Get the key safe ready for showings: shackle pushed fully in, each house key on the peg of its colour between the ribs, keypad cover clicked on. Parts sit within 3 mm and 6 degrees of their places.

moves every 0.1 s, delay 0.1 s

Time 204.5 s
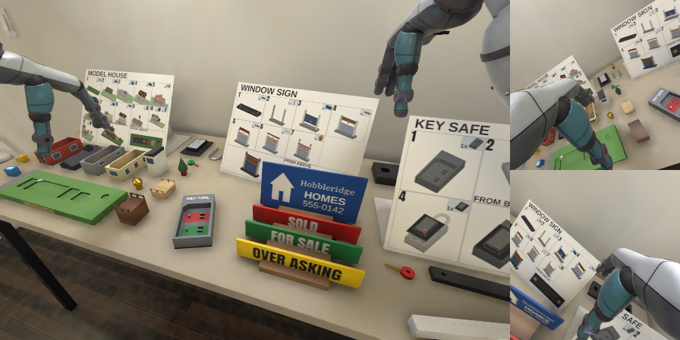C533 R570534368500600500523500597119t521487652i530630654m506630655e625559287 L405553365500600500477500403119t521513652i530370654m506370654e347578278 E513533

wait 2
R500501500 L500501500
Re501499498 Le500499498
Re501498497 Le501498497
Re501497496 Le501497496
Re501497495 Le501497495
Re501496494 L500501500e501497494
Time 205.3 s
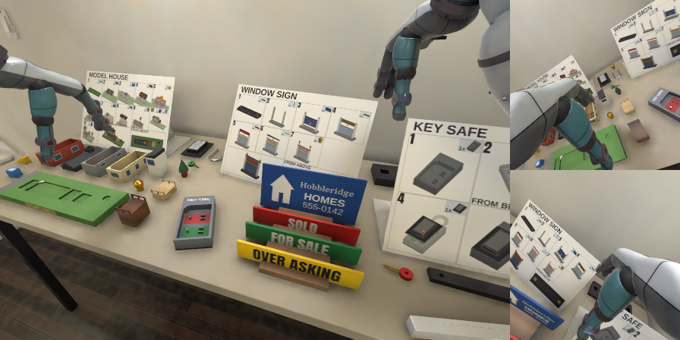C533 R570536368500600500523500597119t521487652i530630654m506630655e625560287 L405555366500600500477500403119t521513652i530370654m506370654e347580278 E513533

R500501500e502495494 Le501496494
Re502495493 Le501496493
Re502494492 Le501495493
Re501493492 Le502494492
Re502493491 Le502494491
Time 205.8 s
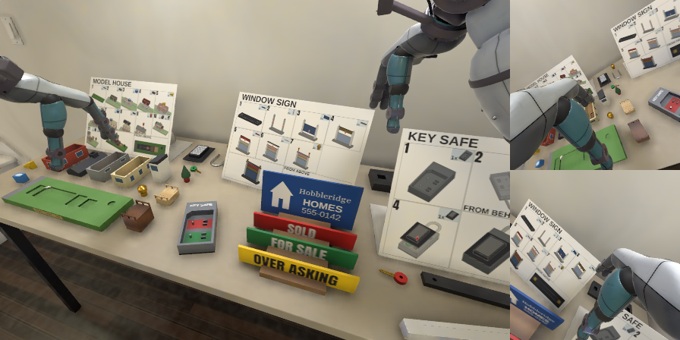C533 R570543370500600500523500597119t521487652i530630654m506630655e627564285 L406563368500600500477500403119t521513652i530370654m506370654e348585276 E513533

Re502492491 Le502493491
Re502492491 L500501500e502493491
Re502492491 Le503494491
Re502491491 Le503493491
R500501500e502491491 Le502492490
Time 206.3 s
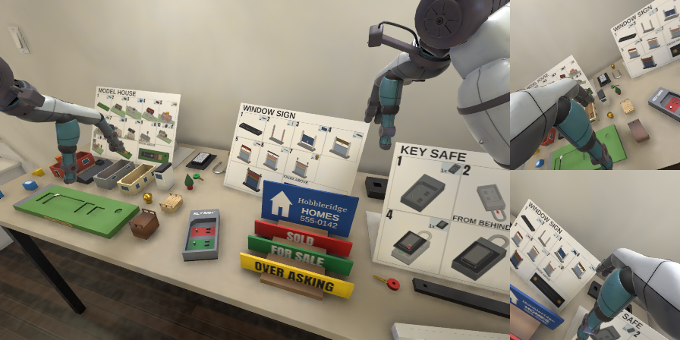C533 R571554373500600500523500597119t521487652i530630654m506630655e628570283 L406573370500600500477500403119t521513652i530370654m506370654e349592274 E513533

Re501491491 Le502492490
R500501500e501491491 Le503492490
Re501490490 Le504492490
Re502489490 Le504491490
Re502489490 Le503491490
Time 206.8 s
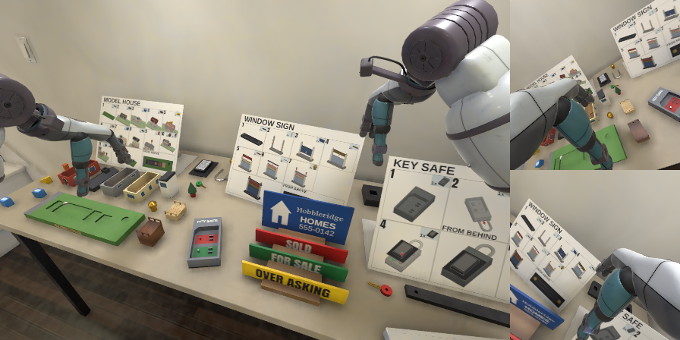C533 R571565375500600500523500597119t521487652i530630654m506630655e629577281 L407584373500600500477500403119t521513652i530370654m506370654e351599272 E513533

Re501489490 L500501500e503492490
Re501489490 Le504491490
Re501488490 Le504490490
Re501487490 Le504490490
Re500487490 Le504490490
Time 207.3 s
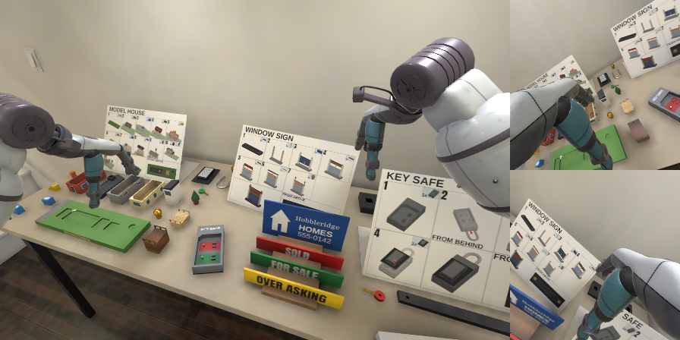C533 R572576378500600500523500597119t521487652i530630654m506630655e631582279 L407596376500600500477500403119t521513652i530370654m506370654e354606270 E513533

Re500487489 Le504489490
Re500486489 Le505489489
Re500485488 Le505488489
Re500484488 Le505487489
R500500500e499483488 Le505487489
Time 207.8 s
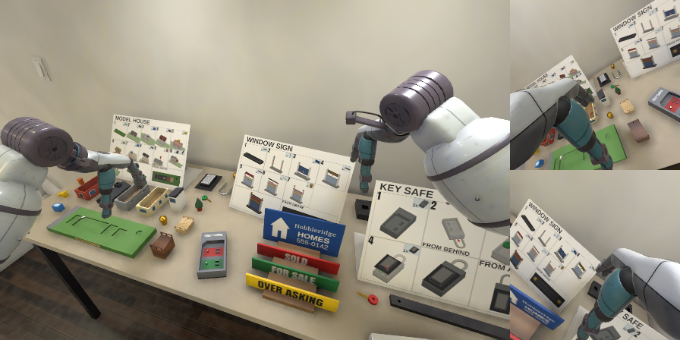C533 R573589382500600500523500597119t521487652i530630654m506630655e632588278 L408608380500600500477500403119t521513652i530370654m506370654e357613269 E513533

Re499484489 L500500500e506488490
R500499500e499486490 L500499500e505490492
Re499489492 Le504492494
R500499500e499491494 L500499500e503493495
Re499492495 Le502494496
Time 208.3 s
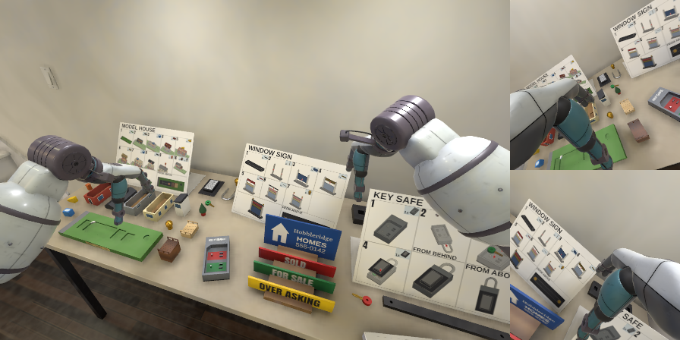C533 R574601388500600500523500597119t521487652i530630654m506630655e633591277 L410620386500600500477500403119t521513652i530370654m506370654e361619269 E513533

R500498500
R500498500e499496497 Le501497498
R500498500e500497498 L500498500
hold
hold
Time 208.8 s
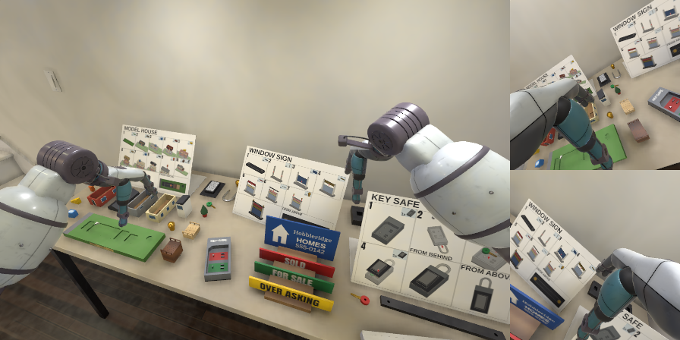C533 R575603390500600500523500597119t521487652i530630654m506630655e633593278 L410623388500600500477500403119t521513652i530370654m506370654e362621270 E513533

hold
L500498501
hold
hold
B501503498
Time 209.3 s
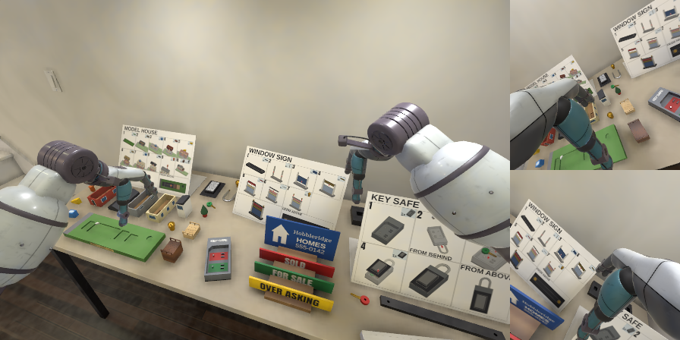C533 R575604390500600500523500597119t521487652i530630654m506630655e633593278 L410623387500600500477500403119t521513652i530370654m506370654e362621270 E513533

B503508494
B506514490
B508519486
B509523484
B511527481
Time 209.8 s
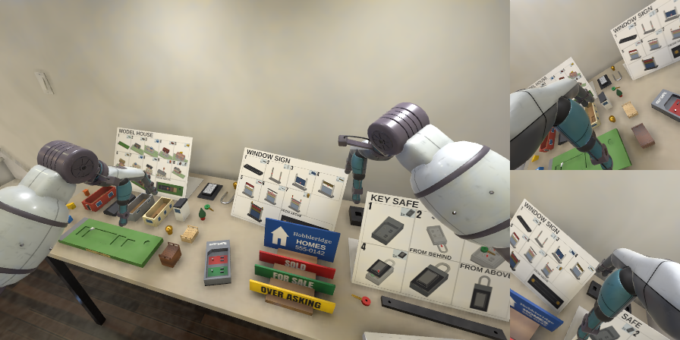C533 R575604390500600500523500597119t521487652i530630654m506630655e633593278 L410623387500600500477500403119t521513652i530370654m506370654e363621269 E513533

B512531478
B514534475
B515536474
B516537473
B516538472
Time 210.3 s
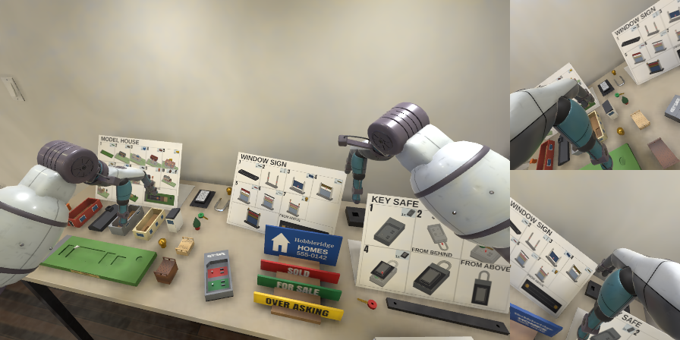C533 R575604390500600500523500597119t521487652i530630654m506630655e634593278 L410623387500600500477500403119t521513652i530370654m506370654e363621268 E513533

B516539471
B516539472
B515538473
L500500500 B515537474
B514535475
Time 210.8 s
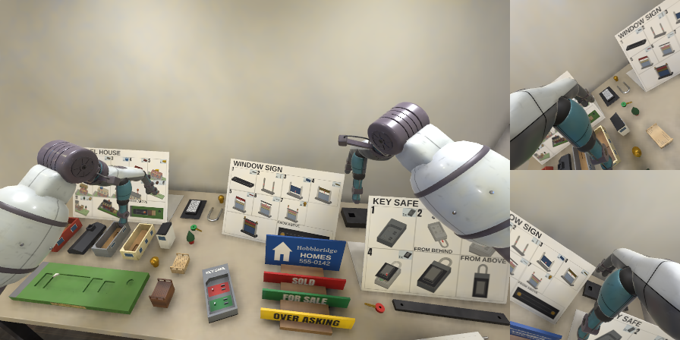C533 R575604390500600500523500597119t521487652i530630654m506630655e634593278 L410623387500600500477500403119t521513652i530370654m506370654e363620268 E513533

B513532477
B512528479
B510524482
B508520485
B506516489
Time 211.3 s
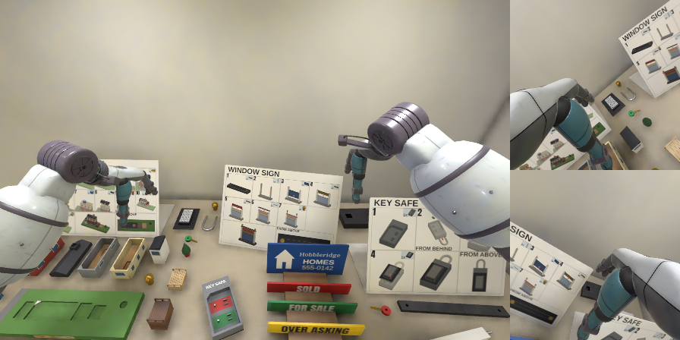C533 R575604390500600500523500597119t521487652i530630654m506630655e634593278 L410623387500600500477500403119t521513652i530370654m506370654e363620269 E513533

B504511492
B502506496
R501500499
hold
hold
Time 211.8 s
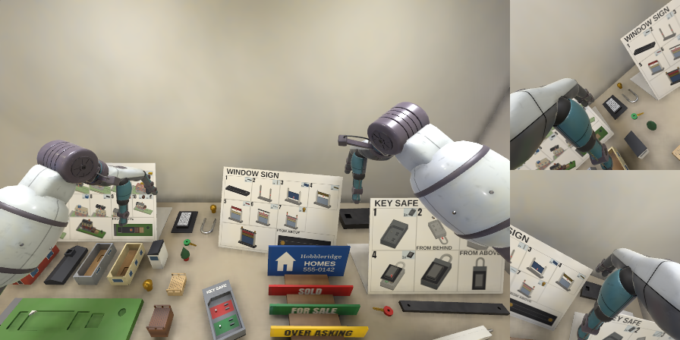C533 R575604390500600500523500597119t521487652i530630654m506630655e633593278 L410623387500600500477500403119t521513652i530370654m506370654e362621270 E513533

hold
hold
hold
E501510
E502534
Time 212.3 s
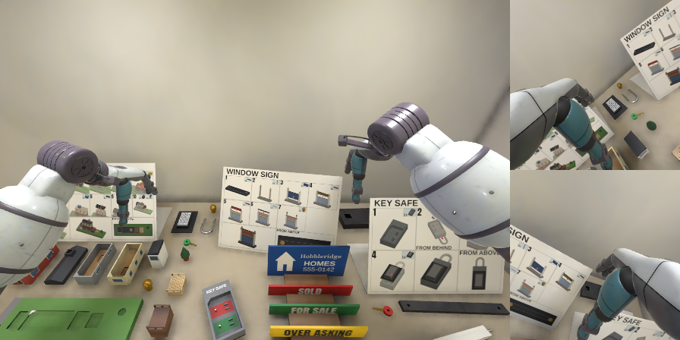C533 R575604390500600500523500597119t521487652i530630654m506630655e633593278 L410623387500600500477500403119t521513652i530370654m506370654e362621270 E513533

E504563
E504580
E504575
hold
hold
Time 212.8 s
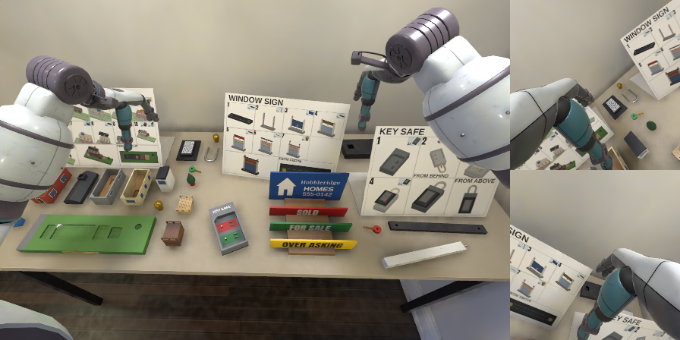C551 R578597392500600500524500597119t521487652i530630654m506630655e634586279 L413617392500600500476500403119t521513652i530370654m506370654e363614275 E514551

hold
hold
hold
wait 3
Li498500500m500512500
Li495500500m500542491
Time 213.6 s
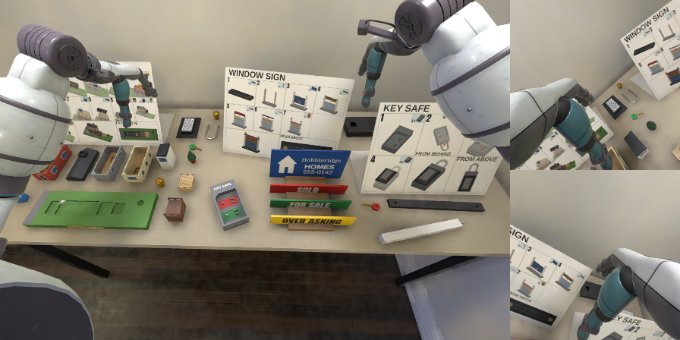C554 R578596392500600500525500597119t521487652i530630654m506630655e634586279 L413616393500600500475500403119t521513652i530370654m506370654e363613277 E514554

Li493500499m501567464
Li494500499m502557446
Lm501530456
Lm501508480
Lm501503491
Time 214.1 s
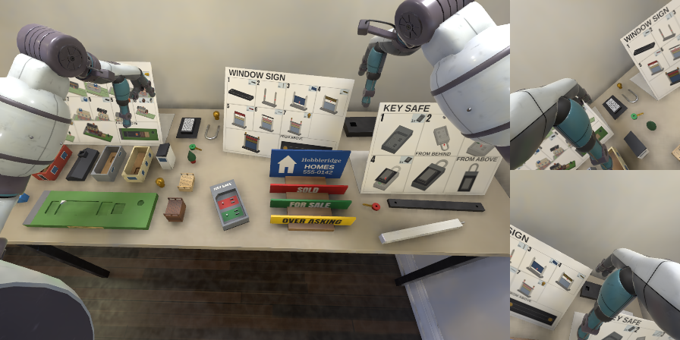C554 R578596392500600500525500597119t521487652i530630654m506630655e634585279 L413616393500600500475500403086t521514652i522371653m508445601e363613277 E514554

Lm501500493
hold
hold
hold
hold
R491501499500495500500 L506506503500511500500t500497501i500503501
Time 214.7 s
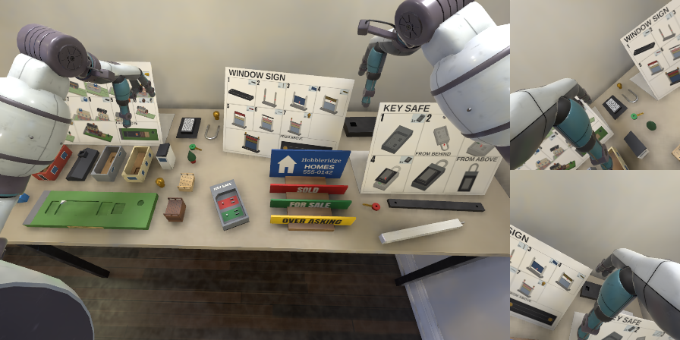C554 R578596392500600500525500597119t521487652i530630654m506630655e634585279 L413616393500600500475500403086t521514652i522371653m509445593e363613277 E514554

R481503499501490500500 L513513505500522501500t500498500i500507502
R468507498501483500500 L517518508500530501500t500496501
R459511497501477500500 L519519509501533500500t500495501i500506501
R452517495502472500500 L521519509501535500500t500492501i500506501e508498518
R450521493502469501500 L522520509501535500500t500492500i500505500e513499522
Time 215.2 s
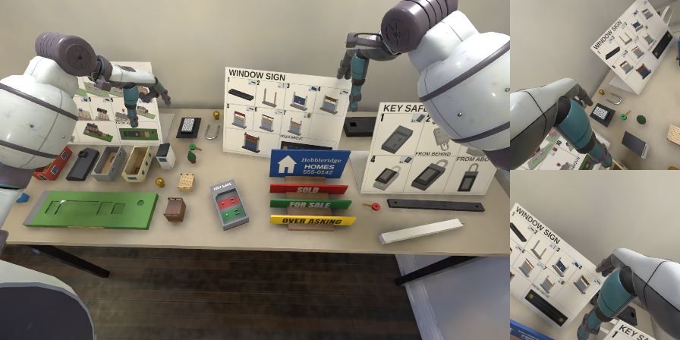C554 R564600391501600501498499600119t521487652i530630654m506630655e632588280 L421623396498600501437500423076t522508653i522379655m509445593e363611280 E514554

R451526493502468501500 L522520509501535500500t500491500i500505500e516499526
R452530494502467502500 L521519510501535500500t500496500i500504500e518498528
R453536494501467502500 L521521509500535500500t500495500i500504500e521499531
R454536496501468503500 L521520510500535500500t500494500i500506500
R456538497501468503500 L520519510501535500500t500491500i500508500
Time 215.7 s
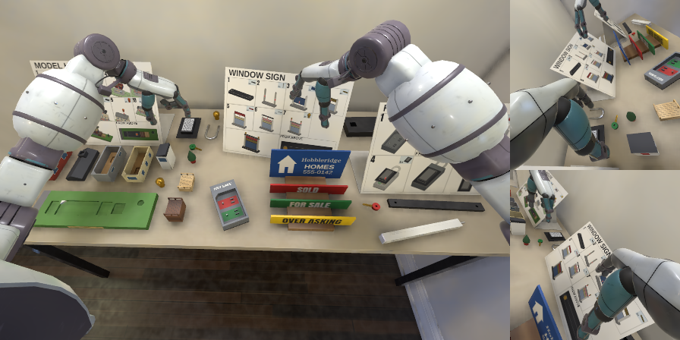C554 R539614388499600504444496583119t521486652i530630654m506630654e626594281 L432633401499600503403500474061t522497653i522387655m509445593e371610293 E514554

R456539497501468503500 L520519510501534500500t500491499i500505500
R456540497501468502500 L520520509501534500500t500490493i499505499
R458541497501470502500 L521519509501535500500t500495496i499505496
R467544497501477502500 L520519509501535500500t500497495i501507491
R478545497500484502500 L521519509500534500500t501497493i502506490e532485534
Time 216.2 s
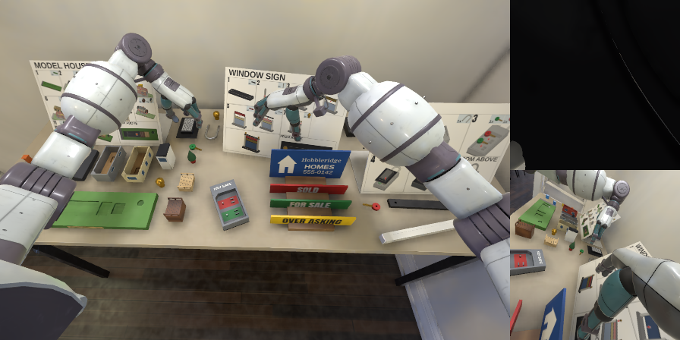C554 R517635386494600503409493542119t521486652i530630654m506630654e614601287 L442643405502600505407500536043t522484649i521398652m509445593e386608310 E514554

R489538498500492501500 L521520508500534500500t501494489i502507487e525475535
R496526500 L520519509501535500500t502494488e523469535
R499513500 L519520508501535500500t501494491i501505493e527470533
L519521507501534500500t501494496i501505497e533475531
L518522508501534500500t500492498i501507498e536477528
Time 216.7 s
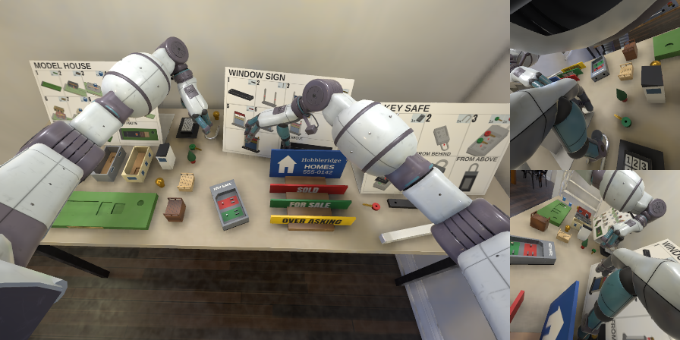C554 R513649386492600503406492532119t521486652i530630654m506630654e607608288 L452654409506600504444501583029t524476634i524408636m509445593e400596328 E514554

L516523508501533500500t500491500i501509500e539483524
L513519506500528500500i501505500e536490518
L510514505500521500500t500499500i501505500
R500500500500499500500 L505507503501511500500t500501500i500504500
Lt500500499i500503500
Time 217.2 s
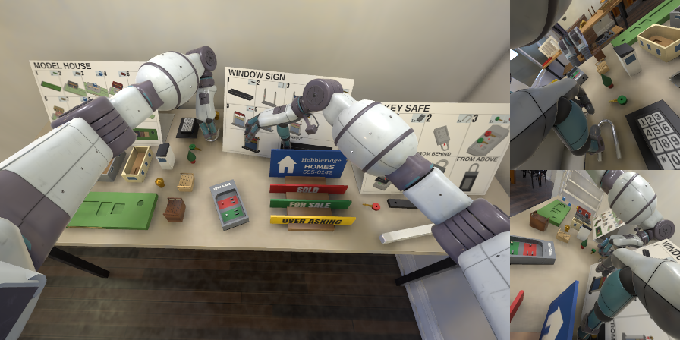C554 R513649385492600503406492532119t521486652i530630654m506630654e607607288 L459663412509600500489501599015t524467634i526418635m509445593e418589339 E514554

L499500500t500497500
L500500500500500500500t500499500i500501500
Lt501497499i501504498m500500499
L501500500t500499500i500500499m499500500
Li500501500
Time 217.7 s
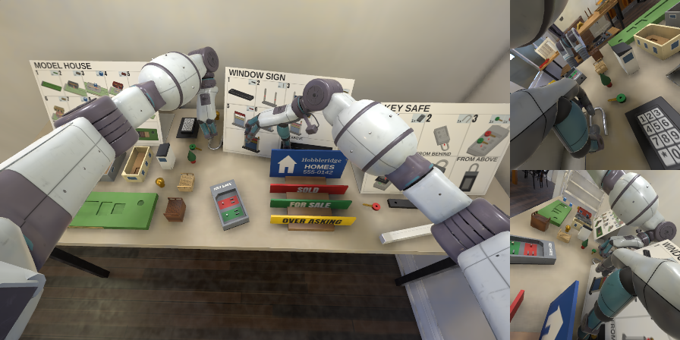C554 R513649385492600503405492531119t521486652i530630654m506630654e607607288 L459663413509600501491500600011t524465633i526422634m509445592e419588339 E514554

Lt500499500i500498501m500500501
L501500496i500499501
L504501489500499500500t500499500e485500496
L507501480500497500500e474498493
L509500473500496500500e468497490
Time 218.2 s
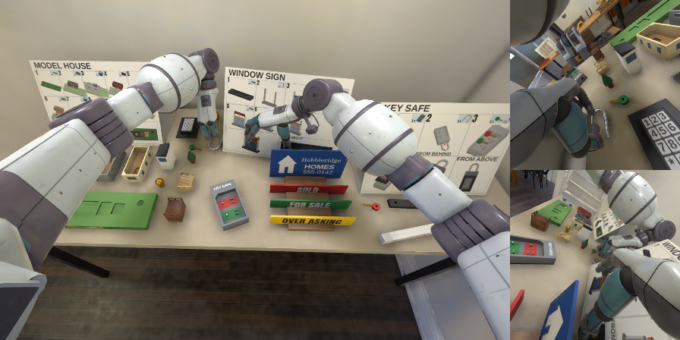C554 R513649385492600503405492531119t521486652i530630654m506630654e606607288 L461664408508600501489500599010t524464633i526421635m509445593e413588338 E514554

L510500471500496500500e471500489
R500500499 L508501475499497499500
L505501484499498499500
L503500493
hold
